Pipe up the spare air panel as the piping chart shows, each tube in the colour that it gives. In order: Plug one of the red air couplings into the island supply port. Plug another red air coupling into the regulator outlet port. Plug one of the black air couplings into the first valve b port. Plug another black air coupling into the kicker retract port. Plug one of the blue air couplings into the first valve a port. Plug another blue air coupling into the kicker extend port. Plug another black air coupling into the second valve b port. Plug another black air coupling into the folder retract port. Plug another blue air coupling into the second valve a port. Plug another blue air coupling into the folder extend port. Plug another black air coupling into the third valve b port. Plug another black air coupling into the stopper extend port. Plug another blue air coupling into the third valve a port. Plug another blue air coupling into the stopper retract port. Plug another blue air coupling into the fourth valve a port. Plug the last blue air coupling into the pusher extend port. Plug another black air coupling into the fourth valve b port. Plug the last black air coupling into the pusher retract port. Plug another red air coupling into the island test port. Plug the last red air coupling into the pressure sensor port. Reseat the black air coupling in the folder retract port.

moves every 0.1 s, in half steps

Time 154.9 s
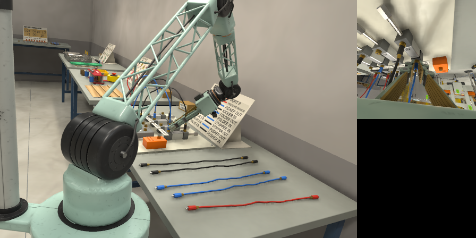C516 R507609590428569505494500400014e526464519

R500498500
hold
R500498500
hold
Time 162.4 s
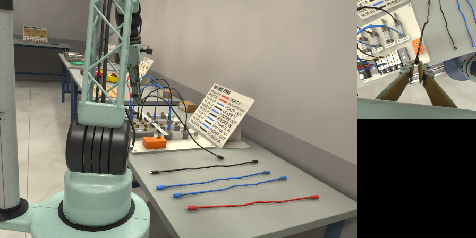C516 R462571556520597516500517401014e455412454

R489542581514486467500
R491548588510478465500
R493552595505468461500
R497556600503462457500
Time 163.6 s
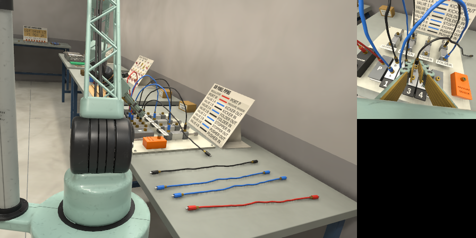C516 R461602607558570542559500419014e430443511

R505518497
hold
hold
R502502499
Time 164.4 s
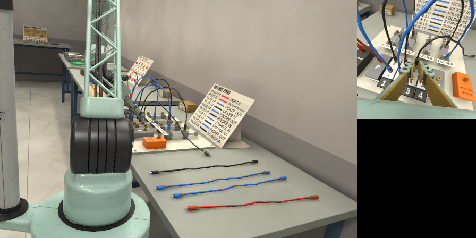C516 R461605606558570542559500419014e430444513

R502512499504500492500
R502510499
R500512500
R500512500
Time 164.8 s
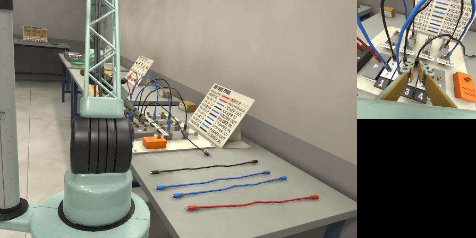C516 R462608606560567544559500419014e428447516

R500510500
R502512499
R502514499
R502516499
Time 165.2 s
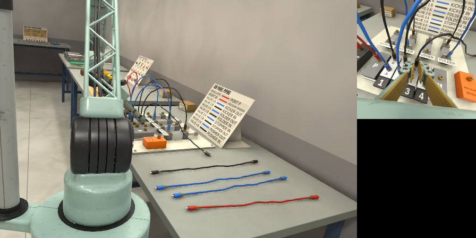C516 R461609606560566545559500420014e427448517

R502518499
R502518499
R502518499
hold
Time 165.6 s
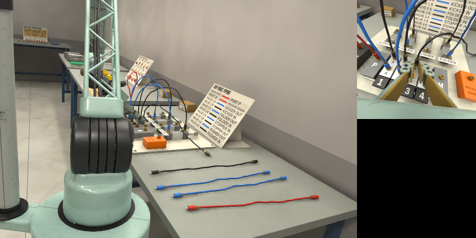C516 R461610606561565545559500420014e426449518

hold
R502504499
R502498499
hold
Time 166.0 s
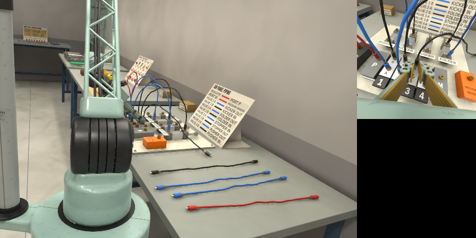C516 R461610606560567544559499419014e427449518

hold
R502498499502500499511
hold
hold
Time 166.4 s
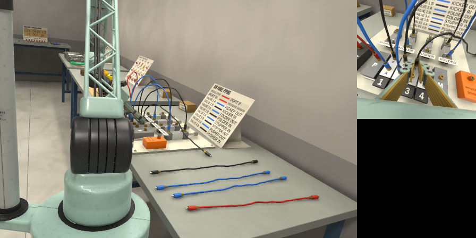C516 R462610606560566545560500420018e427448518

hold
hold
hold
R499498498
R489486490
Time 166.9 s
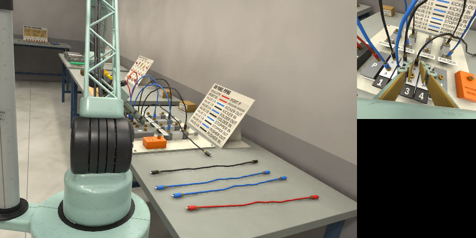C516 R462610606560566544559500419025e427448517

R478470481
R470452469
R479446461498504501505
R524450449497516502500
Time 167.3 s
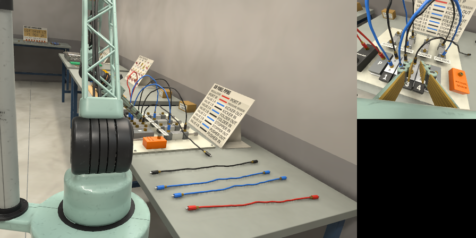C516 R457600599560566544559501419025e426441508

R571462444497528502500
R599476447496534505500
R610486452496538508500
R615492456495542511500
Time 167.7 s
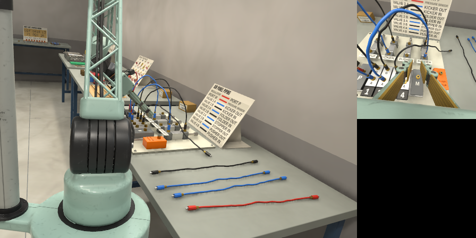C516 R472594589565569532543501410030e436435503

R616494458496544512500
R616494458499544513500
R616496458499544513500
R615494456500546512500
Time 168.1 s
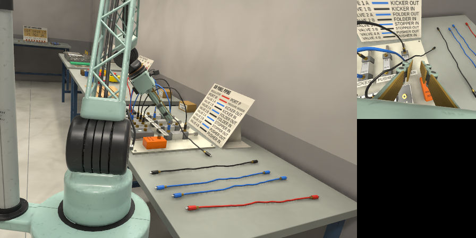C516 R497593580563577510512503401030e453433502

R617494459500544512500
R616496458500542512500
R616500458500540512500
R615510456501538509500
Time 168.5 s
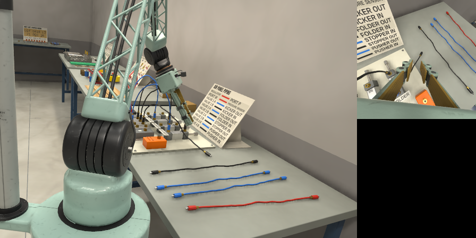C516 R526592569553584489476503403030e471432501

R608522457500534507500
R588542466500528507500
R566562473502522506500
R539570484502514506500
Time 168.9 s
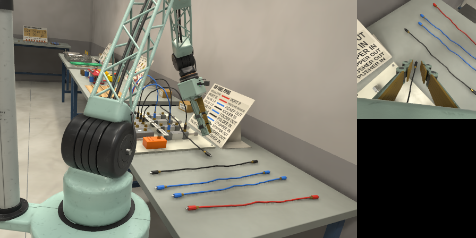C516 R546601561542588478454500411030e488437505

R519566490501508504500
R509556496
R505542497502500499500
R503522498
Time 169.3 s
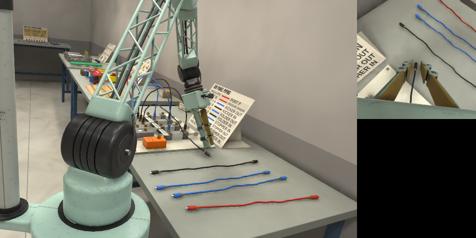C516 R549614560539589477450499413030e493444512

hold
hold
hold
hold
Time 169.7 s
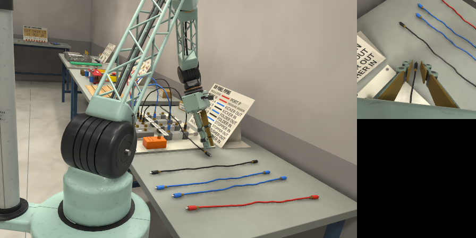C516 R549614560539589477451500413030e493444512

R502516499499500498500
R503530498
R503532498
R502524496
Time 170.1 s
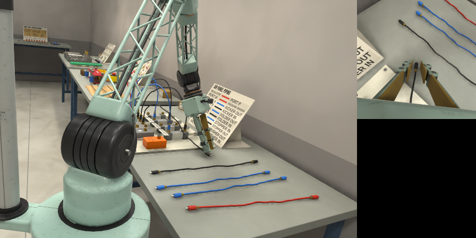C516 R550619559540589477450499413030e494447515

R503520498
R503514498
hold
hold
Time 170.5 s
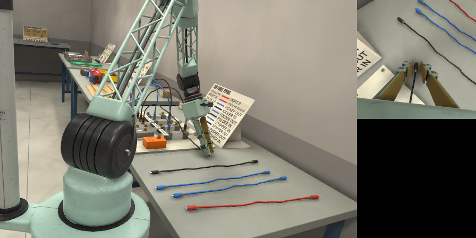C516 R550622559540589477451500413030e495449517

hold
R500500500499500498470
hold
hold
R500500500
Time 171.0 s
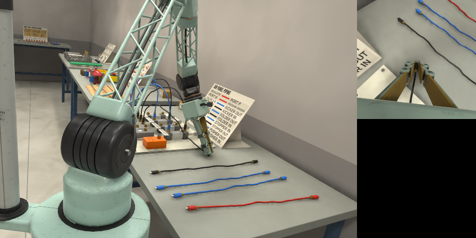C516 R550622559541588476451500413015e495449517

hold
hold
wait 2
R497480502
R492458505
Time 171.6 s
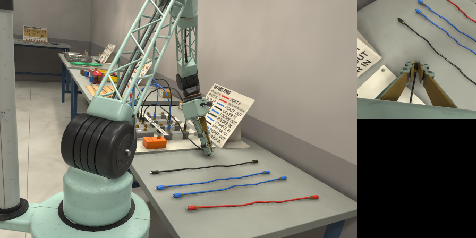C516 R550621559541588476451500413014e494448517

R486434507501500502500
R483420511499500503500
R479402519499500506500
R476392530498500508500
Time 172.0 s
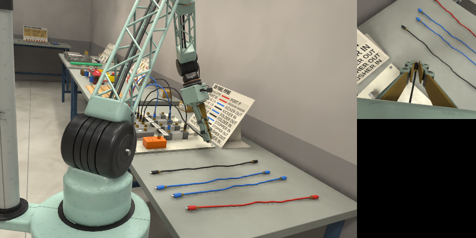C516 R546603562539589478451500413014e489439506

R475392543500498512500
R474400558503498512500
R473408572504496514500
R474418581508494516500
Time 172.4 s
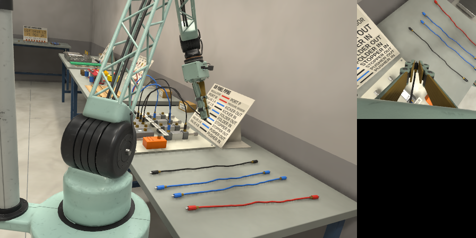C516 R540580574532593481454498411014e486432498

R474424589509492518500
R475428593512492518500
R474436599513492520500
R472444602515490523500
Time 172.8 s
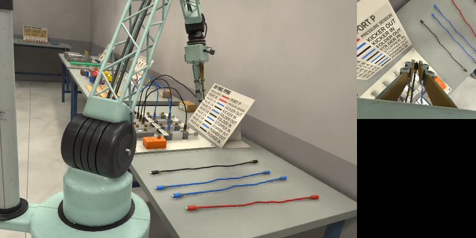C516 R534564594520597489459498409014e486433500

R468452605517488522500
R467460606518488524500
R463468608518490524500
R463478611518488527500
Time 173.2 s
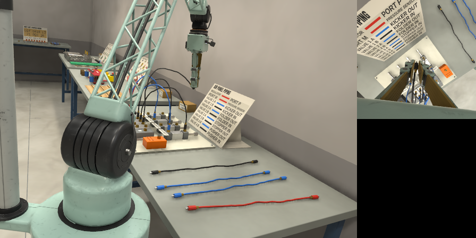C516 R527554616504600500467501406014e489439507

R459486613519488528500
R458494611520488527500
R454500612520488527500
R454506612523488528500
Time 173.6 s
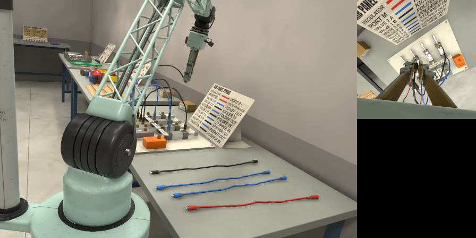C516 R517551640485598510475506403014e494451521

R454518612523488528500
R454528609521490529500
R456550601518490527500
R462574585515488526500
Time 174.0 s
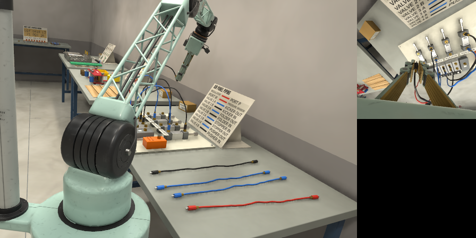C516 R508556661469593517482512402014e499469536

R471600557510488527500
R481616529506486527500
R476620506500484526500
R465614490495482525500
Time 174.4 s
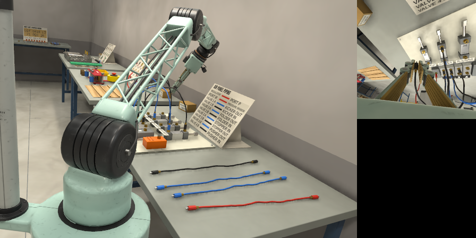C516 R501580671449585515492513401014e506489548

R440594475489480524500
R422568465488480522500
R415542462486480519500
R423528462487482516500
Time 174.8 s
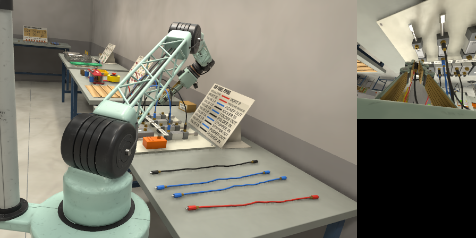C516 R485596664435576501505505400014e505502555

R433522467489488512500
R446524473491492508500
R468528485
R487530494
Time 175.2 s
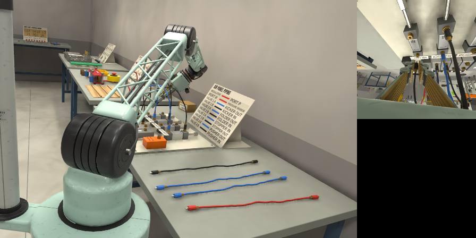C516 R474601659431572492511500401014e501504557

R496518498
R500506500
R502498499500500500500
R500500500
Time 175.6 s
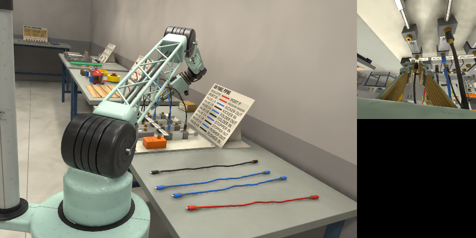C516 R474603658431571492511500401014e501505558

hold
hold
R500504500
R500510500501500502500
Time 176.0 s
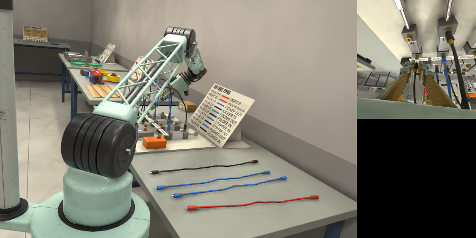C516 R473604658430571492511500401014e501506558

R500512500
R501512502
R501510502
R500512500
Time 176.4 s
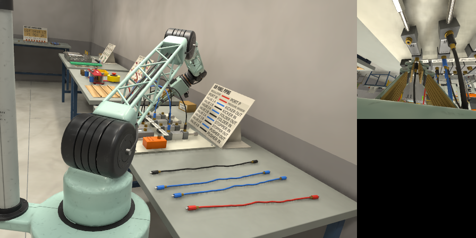C516 R474607659430571492511500401014e502507558

R499512498
R500512500
R500514500
R500518500
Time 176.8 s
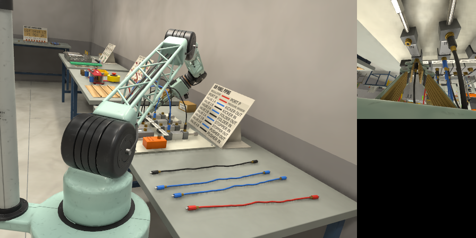C516 R474608659429570492511500401014e502508559

R500520500
R500520500
hold
hold
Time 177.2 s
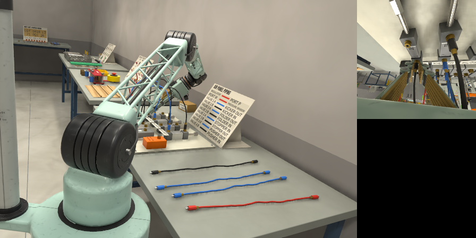C516 R474609659429570492511500401014e503509559

hold
R500504500
R500500500
R500498500
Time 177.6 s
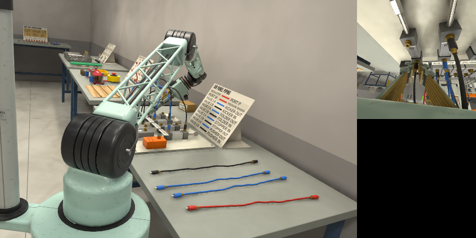C516 R474609659430571492511500401014e502509559

hold
hold
R500498500498500501511
hold
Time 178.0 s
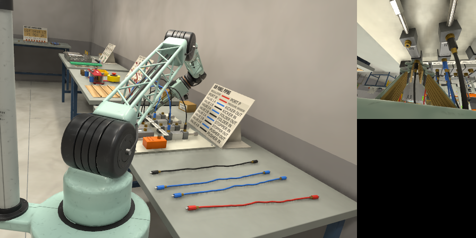C516 R474609659430571492511500401014e502509559

hold
hold
R500502500
hold
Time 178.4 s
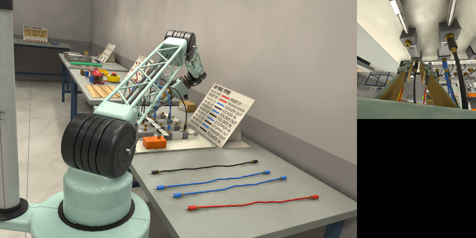C516 R474609659430571492511499401025e502509559

R507492500
R521476503
R541456504502502499500
R555444504504502499500
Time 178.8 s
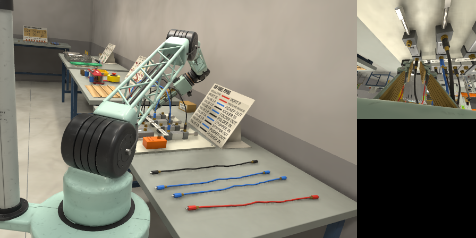C516 R480602659430571493510500401025e504508558

R576438503506504498505
R597448501509508496500
R610456492514508496500
R614468477513506494500
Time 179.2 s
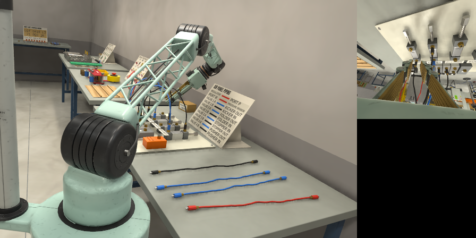C516 R502591658432573502506508401030e514501551

R606482454
R589488425501498497500
R571494401498494497500
R553496388495490496500
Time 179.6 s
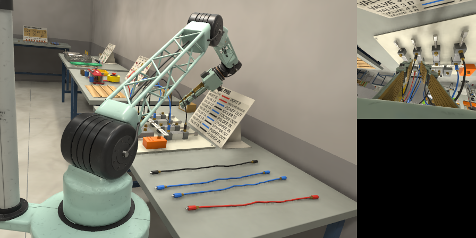C516 R520589640433574503507510401030e524490540

R546498384492488498500
R540498383492488498500
R539498381492488498500
R535498379492488496500
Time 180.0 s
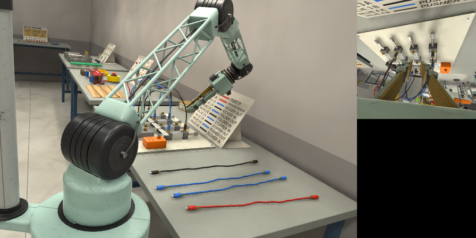C516 R529589614433574498512508401030e529476528

R532502378492488496500
R524498376493488497500
R520500377492488498500
R509500375492486498500
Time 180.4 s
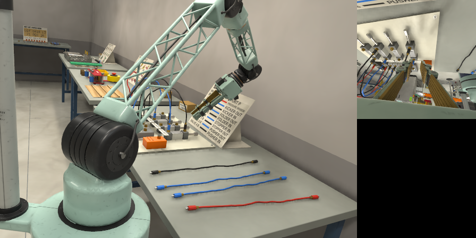C516 R534589587433574493518507402030e532464515

R501502375494486499500
R494502375494486499500
R485502376493488500500
R475502378493488500500
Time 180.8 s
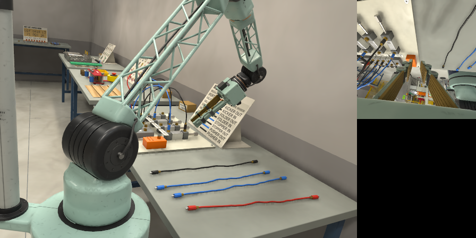C516 R532590560433574488524506403030e531452502

R470502378493486500500
R469502379493486500500
R469502379493488500500
R468504378494488502500
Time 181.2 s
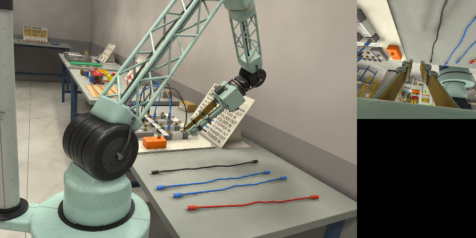C516 R525591533434573483530505405030e528442490

R466504379492486503500
R467502381492486503500
R465504382491486501500
R468506378493488500500
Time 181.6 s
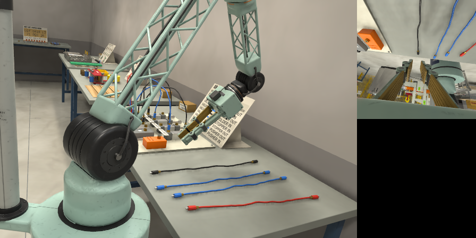C516 R518592506434571477537504407030e526436479

R465512382494490499500
R463518381
R462536395493492497500
R465554418
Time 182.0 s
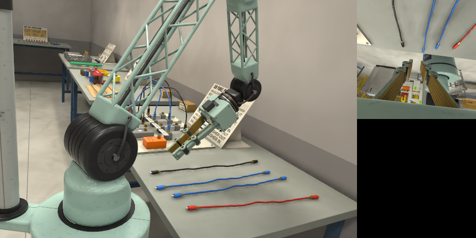C516 R510598482435571475539503408030e525431470

R469568446494490499500
R475570469494488499500
R480564487
R487550494
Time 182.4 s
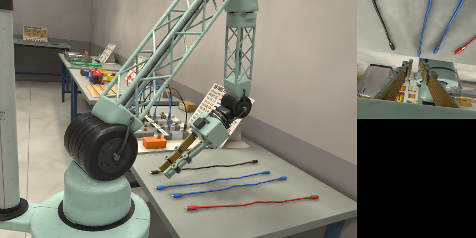C516 R504613476435570469544501410030e533439479

R491532497498496497500
R494514499
hold
hold
